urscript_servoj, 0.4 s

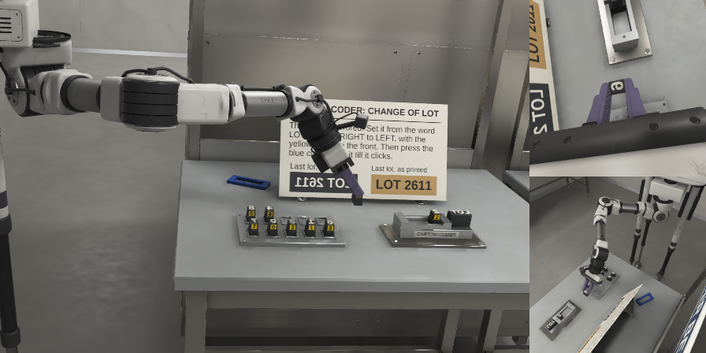R joints 62 98 -97 96 70 -58 -129, 886 -152 100, 58 -9 -81, -15 -99 0, 21. Torso joints 616. Base. Camera 357 -1301 571, 26 90 -34, 97 -25 7
servoj([1.0808, 1.7103, -1.6851, 1.6760, 1.2196, -1.0087, -2.2457])
rq_move(207)
set_torso([0.616])
set_base([0.000, 0.000, 0.0000])

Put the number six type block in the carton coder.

servoj([0.8620, 1.6553, -1.6796, 1.2148, 1.3357, -0.9596, -2.5255])
rq_move(228)
